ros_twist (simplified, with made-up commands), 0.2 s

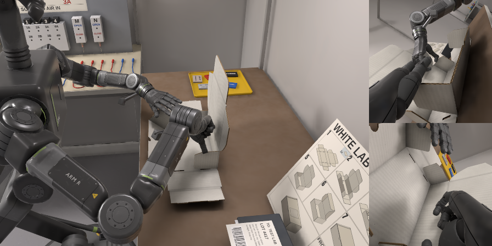R 524 -106 73, 42 0 -91, 14 99 7, 29, tips 16 16 107, 16 77 107, 6 44 75, -10 40 66, -21 39 59. L 439 103 44, 51 -47 -72, -14 78 -61, 30, tips 57 -103 74, 27 -143 97, 5 -154 102, -17 -145 97, -40 -121 88. Base. Camera 302 -920 720, 15 82 -56, 98 -20 -1

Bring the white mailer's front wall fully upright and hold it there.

right_twist: {linear: {x: 0.000, y: 0.000, z: 0.000}, angular: {x: 0.00, y: 0.00, z: 0.00}}
right_gripper: {position: 0.029}
right_thumb: {thumb_x: 0.000, thumb_y: 0.000, thumb_z: 0.000}
right_index: {index_x: 0.000, index_y: 0.000, index_z: 0.000}
right_middle: {middle_x: 0.000, middle_y: 0.000, middle_z: 0.000}
right_ring: {ring_x: 0.000, ring_y: 0.000, ring_z: 0.000}
right_little: {little_x: 0.000, little_y: 0.000, little_z: 0.000}
left_twist: {linear: {x: 0.058, y: -0.008, z: -0.025}, angular: {x: 0.07, y: 0.39, z: -0.04}}
left_gripper: {position: 0.030}
left_thumb: {thumb_x: 0.000, thumb_y: 0.000, thumb_z: 0.000}
left_index: {index_x: 0.000, index_y: 0.000, index_z: 0.000}
left_middle: {middle_x: 0.000, middle_y: 0.000, middle_z: 0.000}
left_ring: {ring_x: 0.000, ring_y: 0.000, ring_z: 0.000}
left_little: {little_x: 0.000, little_y: 0.000, little_z: 0.000}
cmd_vel: {linear: {x: 0.000, y: 0.000}, angular: {z: 0.00}}
